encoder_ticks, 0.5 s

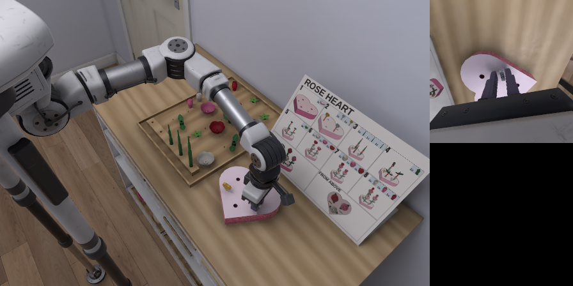R joints 21 92 101 94 88 79 -20, 444 -497 69, 0 0 -100, -100 10 1, 18. Torso joints 690. Base. Camera 3 -637 858, 55 35 -76, 54 -84 0
2288,3099,3192,3122,3050,2951,1826,18,690,0,0,2048

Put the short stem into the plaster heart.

2167,3164,3127,3238,2994,2996,1834,24,685,0,0,2048
